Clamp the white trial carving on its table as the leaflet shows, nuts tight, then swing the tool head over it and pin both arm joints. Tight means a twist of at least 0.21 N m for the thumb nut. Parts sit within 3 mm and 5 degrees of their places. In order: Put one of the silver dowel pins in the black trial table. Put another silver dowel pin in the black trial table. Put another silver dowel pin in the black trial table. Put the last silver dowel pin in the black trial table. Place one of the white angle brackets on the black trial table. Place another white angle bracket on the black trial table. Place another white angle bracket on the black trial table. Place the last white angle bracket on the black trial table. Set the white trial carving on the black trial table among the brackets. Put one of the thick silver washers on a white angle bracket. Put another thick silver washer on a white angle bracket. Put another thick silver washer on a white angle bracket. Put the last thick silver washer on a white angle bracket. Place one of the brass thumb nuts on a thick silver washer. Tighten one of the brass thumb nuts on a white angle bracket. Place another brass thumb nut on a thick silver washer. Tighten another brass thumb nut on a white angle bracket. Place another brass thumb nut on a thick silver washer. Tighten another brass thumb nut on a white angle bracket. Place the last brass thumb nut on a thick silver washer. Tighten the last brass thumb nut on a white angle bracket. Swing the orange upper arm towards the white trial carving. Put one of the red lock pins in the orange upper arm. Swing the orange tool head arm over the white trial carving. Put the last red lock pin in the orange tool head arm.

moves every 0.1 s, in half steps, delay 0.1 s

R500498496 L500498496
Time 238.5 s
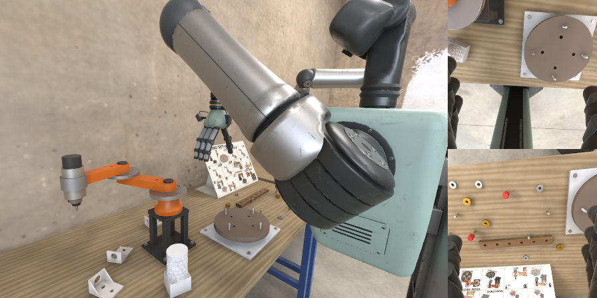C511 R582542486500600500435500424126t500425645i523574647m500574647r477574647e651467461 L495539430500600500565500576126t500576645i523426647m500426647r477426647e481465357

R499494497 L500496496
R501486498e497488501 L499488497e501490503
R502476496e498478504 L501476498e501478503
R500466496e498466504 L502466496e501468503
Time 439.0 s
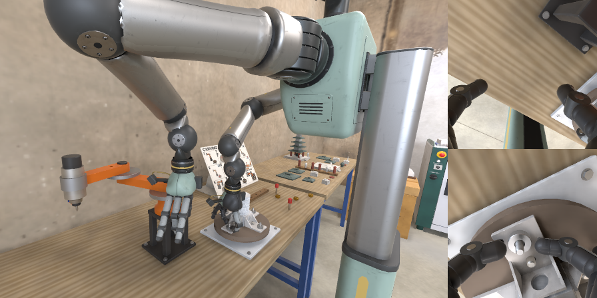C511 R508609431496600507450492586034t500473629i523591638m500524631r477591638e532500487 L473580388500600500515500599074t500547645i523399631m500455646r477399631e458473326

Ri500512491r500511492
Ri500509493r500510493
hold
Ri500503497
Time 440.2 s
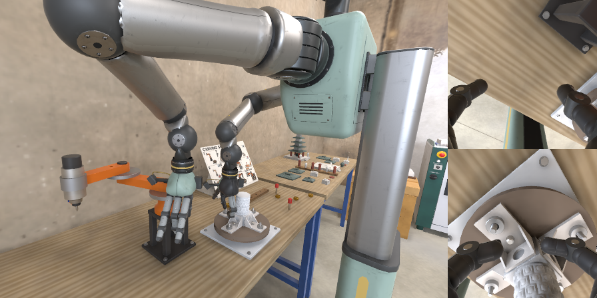C511 R504597445499600506482494598035t500473629i523603629m500525631r477601631e535494498 L473580388500600500515500599074t500547645i523399631m500455646r477399631e458473326

R472486583496550500500e519470549
R471486587497550501500e523476549
R471488585497550501500e528488548
R474492584496550500500
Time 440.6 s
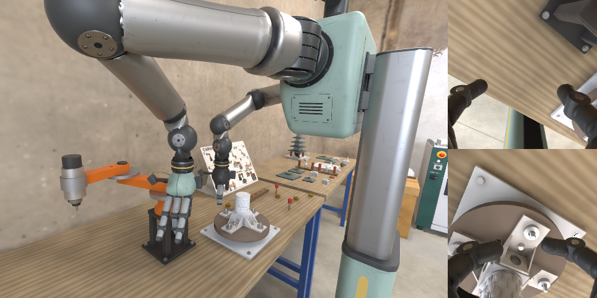C511 R498595461500600503516497599035t500473629i523603629m500525631r477601631e540489509 L473580388500600500515500599074t500547645i523399631m500455646r477399631e458473325

R477498579496546500500
R479504571497542501500
R482506557499538502500
R489506540499532502500
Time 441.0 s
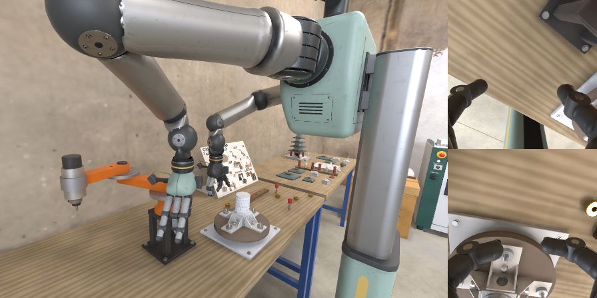C511 R493596478501600500550499587035t500473629i523603629m500525631r477601631e545490515 L473580388500600500515500599074t500547645i523399631m500455646r477399631e458473325

R494504524499524502500
R498502512499516502500
R502500505499510502500
hold
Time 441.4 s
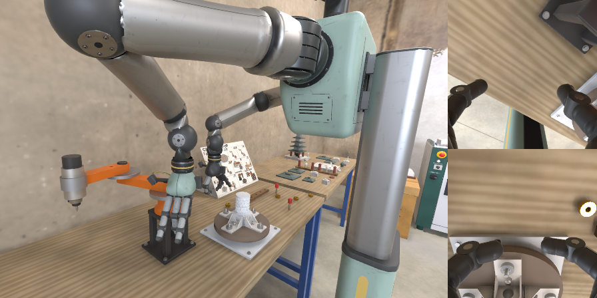C511 R492596480500600500559500581035t500473629i523603629m500525631r477601631e547491516 L473580388500600500515500599074t500547645i523399631m500455646r477399631e458473325

hold
hold
B500496500
B500484500
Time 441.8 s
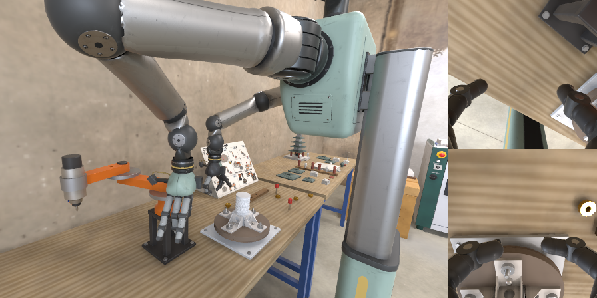C511 R492596481500600500559500581035t500473629i523603629m500525631r477601631e547491517 L473580388500600501515499599074t500547645i523399631m500455646r477399631e458473326

B501468500
B501455500
Rr500503497 B501449500
B501451500
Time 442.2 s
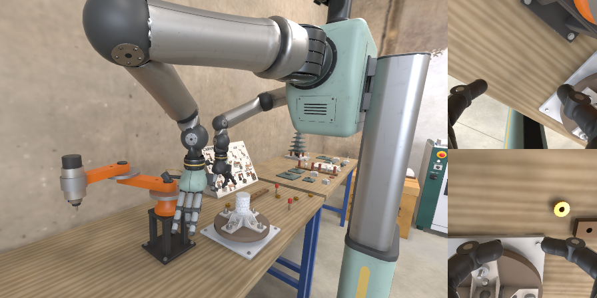C511 R503596495500600500559500581035t500473629i523603629m500525631r477601631e559491531 L485579402500600500515500599074t500547645i523399631m500455646r477399631e468473340

B501461500
B501476500
hold
hold
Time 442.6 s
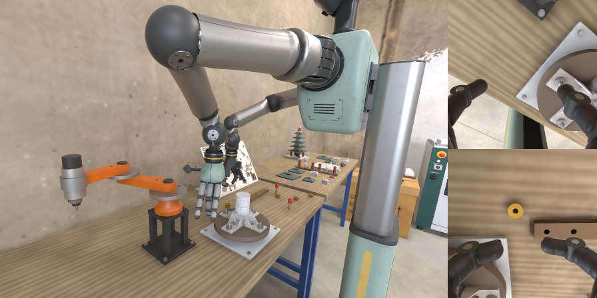C511 R511596504500600499559501581035t500473629i523603629m500525631r477601631e565491539 L493579412499600500515500599074t500547645i523399631m500455646r477399631e477473348

hold
hold
hold
hold
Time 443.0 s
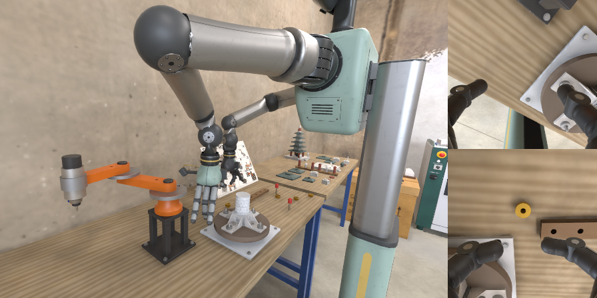C511 R509596503500600500559500581035t500473629i523603629m500525631r477601631e565491539 L491580410500600501515499599074t500547645i523399631m500455646r477399631e476473348

hold
hold
hold
hold
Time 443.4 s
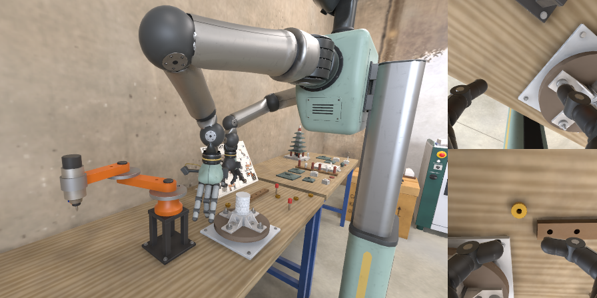C511 R510596503500600500559500581035t500473629i523603629m500525631r477601631e565491539 L491580411500600501515500599074t500547645i523399631m500455646r477399631e476473348

R504484502t500498500m500502500
R504468502500496500500
R504458502500488500500
R503460499503478499500t500499500
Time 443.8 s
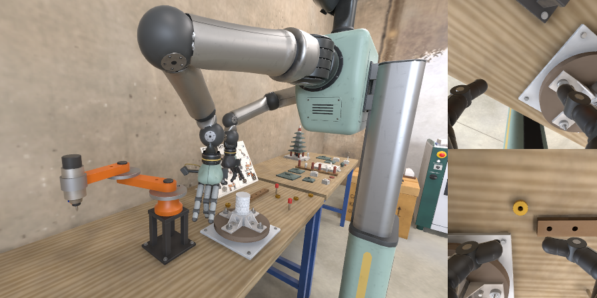C511 R510591503500600500556500583038t500471629i523603629m500527631r477601631e565488540 L491580411500600500515500599074t500547645i523399631m500455646r477399631e476473348

R502478496504468497500
R501504494504460497500
R502542496505460498500
R504572497504466500500
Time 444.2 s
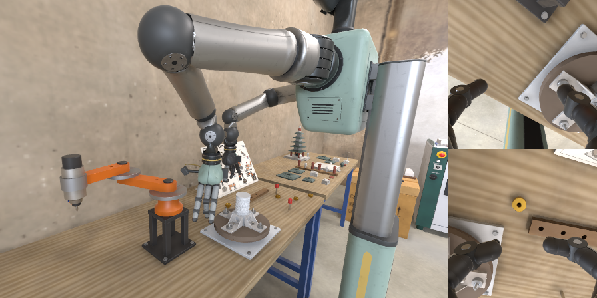C511 R509592502501600503531497595039t500471629i523603629m500527631r477601631e562486538 L491580411500600500515500599074t500547645i523399631m500455646r477399631e476473348

R505584498503476499500
R504582500502484501500
R504570502502490501500
R504556502
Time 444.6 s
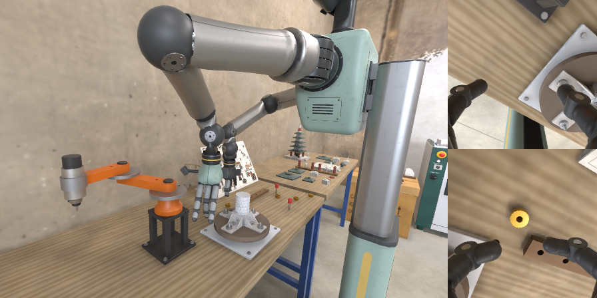C511 R510610502501600505518495598039t500471629i523603629m500527631r477601631e560496532 L491580411500600500515500599074t500547645i523399631m500455646r477399631e476473348

R502538501
R502526501499500502500
R502512501
hold
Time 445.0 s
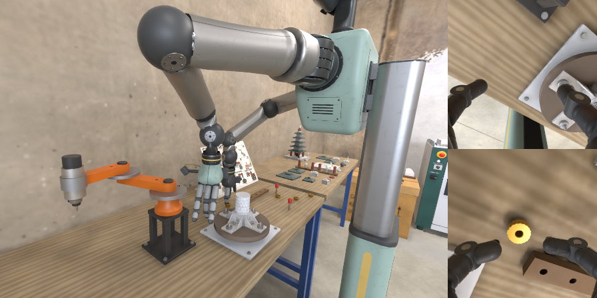C511 R510616502501600505517495598039t500471629i523603629m500527631r477601631e560500529 L491580411500600500515500599074t500547645i523399631m500455646r477399631e476473348

hold
hold
R503500499
R503504499
R505508498
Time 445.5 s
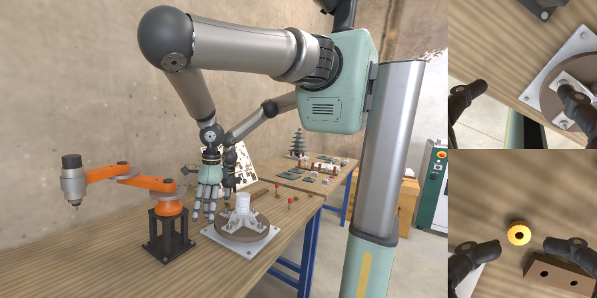C511 R510617502501600505517495598039t500471629i523603629m500527631r477601631e560500529 L491580411500600500515500599074t500547645i523399631m500455646r477399631e476473348

R505510498
R505510498
R504510497
R503510499
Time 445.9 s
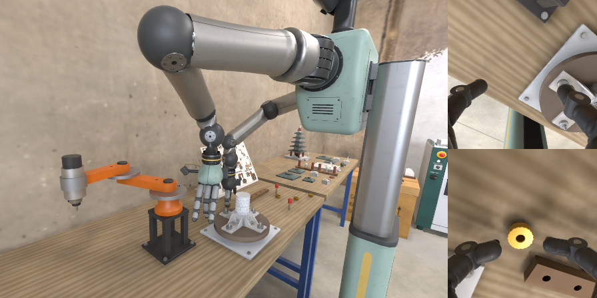C511 R510620502501600505517495598039t500471629i523603629m500527631r477601631e560502528 L491580411500600500515500599074t500547645i523399631m500455646r477399631e476473348

R502508501
R502510501
R503510499
R504510500
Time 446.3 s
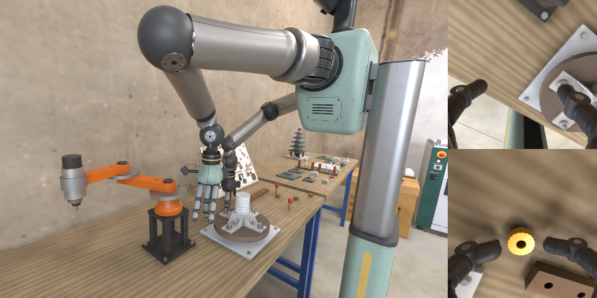C511 R510622502501600505517495598039t500471629i523603629m500527631r477601631e560503527 L491580411500600500515500599074t500547645i523399631m500455646r477399631e476473348

R504508500
R504508500
hold
hold
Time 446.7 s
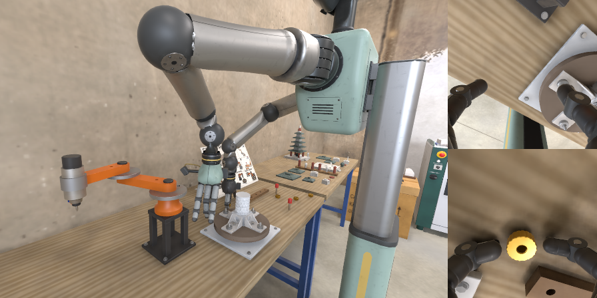C511 R510624502501600505517495598039t500471629i523603629m500527631r477601631e560504526 L491580411500600500515500599074t500547645i523399631m500455646r477399631e476473348

hold
Rt500504500m500496500r500502498
Rt500508500m500493500
Rt500511500m500490500
Rt500511500m500489500
Rm500495500
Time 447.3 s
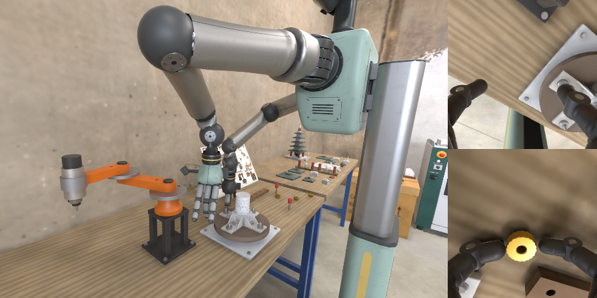C511 R510624502501600505517495598025t500478629i523603629m500520631r477600632e560504526 L491580411500600500515500599074t500547645i523399631m500455646r477399631e476473348

Rt500496499m500498498
Rt500497498i500496503m500495496r500501499
Ri500494505m500493496r500497502
R503500499t500502499i500494505m500493498r500495504
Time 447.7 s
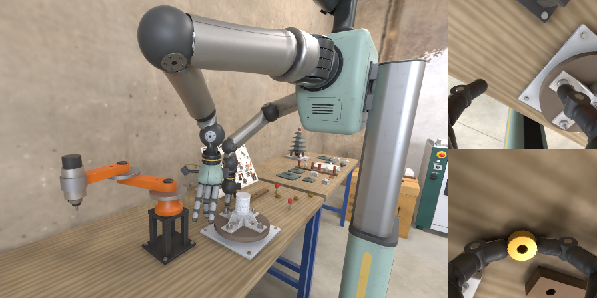C511 R510624502501600505517495598023t500477629i523600631m500517630r477598633e560504526 L491580411500600500515500599074t500547645i523399631m500455646r477399631e476473348

Rt500504499i500494505m500495499r500495504
Ri500494505r500497502
Ri500493505
Ri500493504r500499501
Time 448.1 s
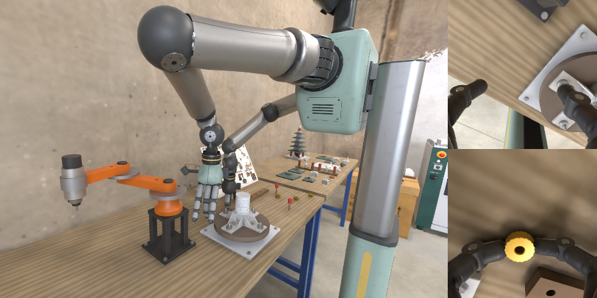C511 R510624502501600505517495598022t500477629i523594636m500517630r477592638e560504526 L491580411500600500515500599074t500547645i523399631m500455646r477399631e476473348

R502492501i500494504m500495498
R502478501i500493504
R500460491500502500500i500493504
R501444473500504500500
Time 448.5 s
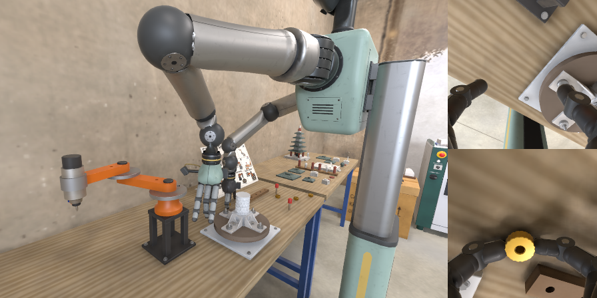C511 R510621502501600505517495598022t500477629i523587641m500517631r477591639e560502528 L491580411500600500515500599074t500547645i523399631m500455646r477399631e476473348

R499440449500506500500
R497440427500508500500
R495446410500510500500
R494452408500510500500
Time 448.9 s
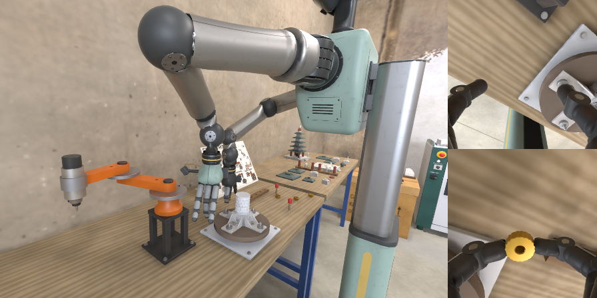C511 R509608489501600505523495597022t500477629i523583643m500517631r477591639e556497524 L491580411500600500515500599074t500547645i523399631m500455646r477399631e476473348

R495454410500508500500
R496456413500508500500
R496462420500508500500
R497472432500508500500
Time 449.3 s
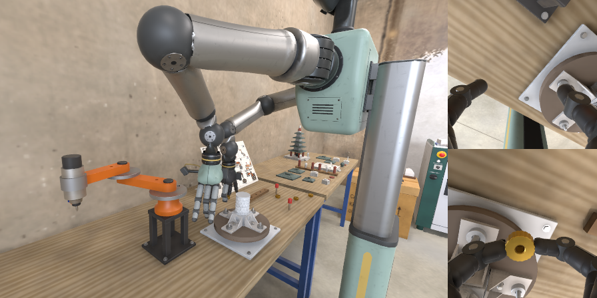C511 R507599470501600505529495596022t500477629i523583643m500517631r477591639e550495514 L491580411500600500515500599074t500547645i523399631m500455646r477399631e476473348

R498492451500506500500
R500518468500504500500
R500530484
R502528496
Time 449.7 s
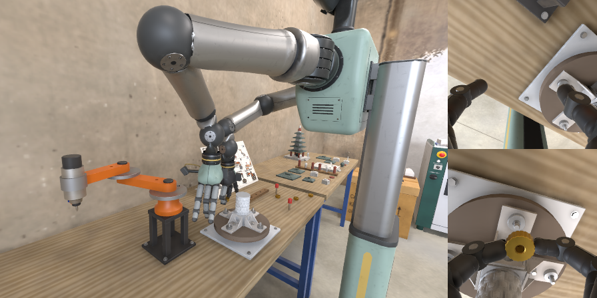C511 R506600460502600505533495594022t500477629i523583643m500517631r477591639e548497506 L491580411500600500515500599074t500547645i523399631m500455646r477399631e476473348

R504518500
hold
hold
hold
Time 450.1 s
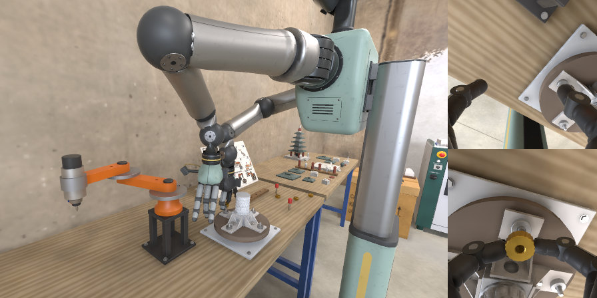C511 R506603460501600505533495594022t500477629i523583643m500517631r477591639e548499506 L491580411500600500515500599074t500547645i523399631m500455646r477399631e476473348

R504498502
R502500505501502503500
R502502505
R503506504501500503500
R502506501
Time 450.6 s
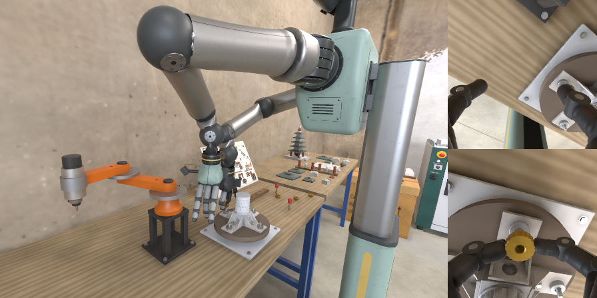C511 R506604461500600505534495594022t500477629i523583643m500517631r477591639e549499507 L491580411500600500515500599074t500547645i523399631m500455646r477399631e476473348

R503506499
R503506499
R503506499
R502506501
